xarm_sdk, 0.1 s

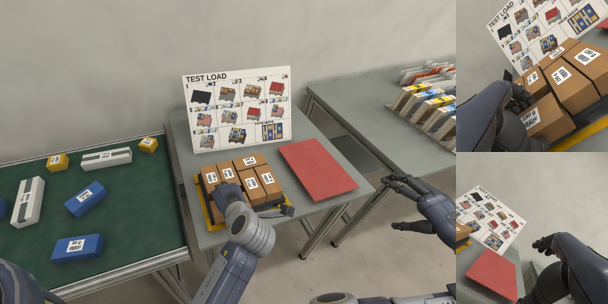R 431 -359 171, 64 30 -71, 64 30 71, 96, tips 15 -12 123, 21 106 124, 4 106 125, -13 107 122, -28 104 102. L 436 39 71, 23 11 -97, -88 -40 -26, 59, tips 15 -9 125, 22 -82 126, 4 -84 125, -13 -83 122, -28 -83 109. Base. Camera 112 8 642, 68 9 -73, 12 -99 0
right.set_servo_cartesian([430.8, -359.0, 171.0, 135.0, 0.0, 115.2])
right.set_gripper_position(850)
right.move_thumb(15.0, -12.0, 123.1)
right.move_index(21.1, 105.7, 124.2)
right.move_middle(4.0, 106.2, 125.3)
right.move_ring(-12.5, 106.7, 121.6)
right.move_little(-28.1, 104.4, 102.2)
left.set_servo_cartesian([436.1, 38.9, 70.9, -165.2, 0.2, -65.6])
left.set_gripper_position(520)
left.move_thumb(15.1, -9.1, 124.6)
left.move_index(21.7, -81.9, 125.5)
left.move_middle(4.3, -83.7, 125.3)
left.move_ring(-13.4, -83.2, 121.8)
left.move_little(-27.8, -83.2, 109.4)
base.move(0.0, 0.0, 0.0)

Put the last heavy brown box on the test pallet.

right.set_servo_cartesian([430.8, -359.1, 171.0, 135.0, 0.0, 115.2])
right.move_thumb(14.9, -11.9, 123.1)
right.move_index(21.1, 105.6, 124.2)
right.move_middle(3.9, 106.2, 125.3)
right.move_ring(-12.6, 106.7, 121.6)
left.set_servo_cartesian([435.3, 39.2, 74.9, -159.5, 0.1, -65.6])
left.set_gripper_position(510)
left.move_thumb(15.1, -10.1, 124.6)
left.move_middle(4.3, -82.7, 125.3)
left.move_ring(-12.4, -83.2, 121.8)
left.move_little(-27.8, -84.7, 109.4)
